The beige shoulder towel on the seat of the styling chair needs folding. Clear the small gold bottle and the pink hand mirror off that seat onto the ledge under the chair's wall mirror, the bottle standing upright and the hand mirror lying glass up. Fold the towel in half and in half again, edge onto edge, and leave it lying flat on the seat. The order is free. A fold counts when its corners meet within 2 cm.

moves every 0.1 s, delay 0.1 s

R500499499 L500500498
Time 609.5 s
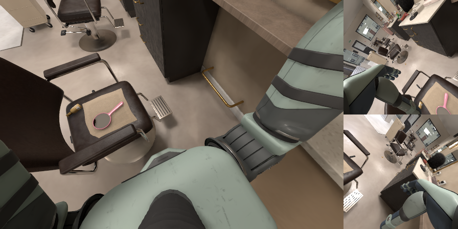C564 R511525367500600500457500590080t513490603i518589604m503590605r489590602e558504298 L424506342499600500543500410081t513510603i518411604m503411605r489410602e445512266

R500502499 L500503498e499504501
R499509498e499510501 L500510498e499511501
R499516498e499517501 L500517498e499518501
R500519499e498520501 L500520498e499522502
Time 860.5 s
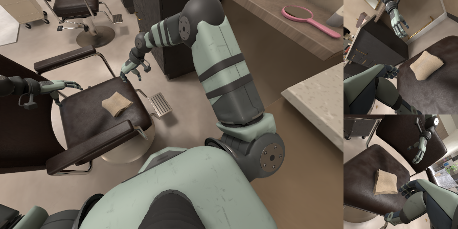C564 R451615359500600500402500483058t513504604i518574605m503574605r489575602e518533323 L384613331500600500447500415081t513516600i518405601m504405602r489404599e394535251

done
